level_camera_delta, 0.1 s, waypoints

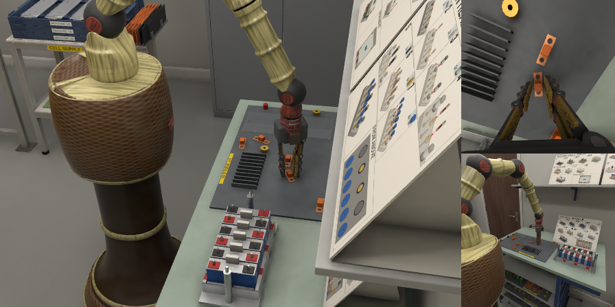R 134 1102 1393, -1 100 0, 98 1 21, 28. Base. Camera 1136, -3 59 80, 100 4 0

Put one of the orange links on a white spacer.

R501499499500499500472 B500499500
